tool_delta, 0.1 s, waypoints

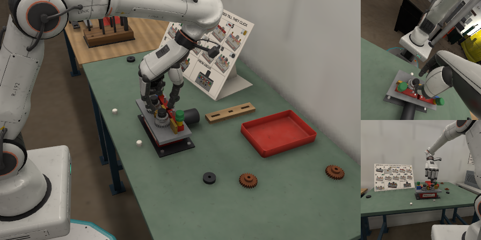R -55 613 818, 0 100 1, -96 0 -28, 18, tips 21 38 177, 22 95 178, 9 61 105, -14 58 94, -30 56 83. Base. Camera 755, 0 64 77, 100 0 0

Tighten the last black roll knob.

R500500496499501482501t500498500i499500500m500500500r500500499l500500500 B500500500
